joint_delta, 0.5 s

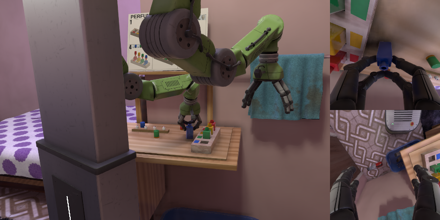R joints 6 -25 74 65 120 147 24, 459 -235 238, 2 0 -100, -1 100 0, 126, tips 18 -74 147, 18 74 147, -18 74 147, -18 -74 147. L joints -14 5 14 73 128 94 124, 560 178 69, 32 33 -89, -72 70 0, 25, tips 19 19 147, 18 -23 147, -18 -5 142, -18 5 142. Torso joints 829. Base. Camera -461 -593 472, 72 65 -24, 66 -75 -4

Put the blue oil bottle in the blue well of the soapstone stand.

R500499500501500500500500t500500500i500500500m500500500r500500500 L432377574639427642456485t500479491i500531487m500514493r500487493 B500500500
